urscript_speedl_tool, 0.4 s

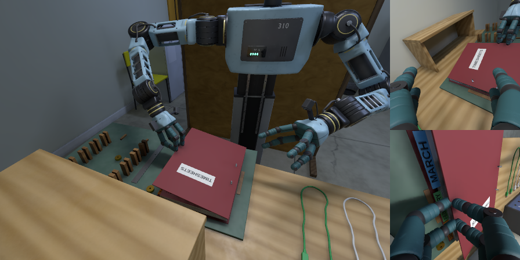R -81 431 518, 46 80 -38, 68 -59 -43, 0, tips 19 -11 131, 19 4 127, -19 4 128, -19 -3 126. L 207 338 380, -90 31 -29, -20 28 94, 112, tips 18 66 131, 19 -66 131, -19 -66 131, -19 66 131. Base. Camera 519, -3 57 82, 100 5 0

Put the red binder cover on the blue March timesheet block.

speedl(in_tool([-0.007, -0.062, -0.004, 1.19, 0.12, -0.26]), a=5) # right
rq_move(255) # right
set_thumb([0.000, 0.000, 0.000]) # right
set_index([0.000, -0.001, 0.002]) # right
set_middle([0.000, -0.003, -0.002]) # right
set_ring([0.000, 0.000, 0.000]) # right
speedl(in_tool([0.002, 0.002, 0.001, 0.00, 0.00, 0.00]), a=5) # left
rq_move(0) # left
set_thumb([0.000, 0.000, 0.000]) # left
set_index([0.000, 0.000, 0.000]) # left
set_middle([0.000, 0.000, 0.000]) # left
set_ring([0.000, 0.000, 0.000]) # left
set_base([0.000, 0.000, 0.000])
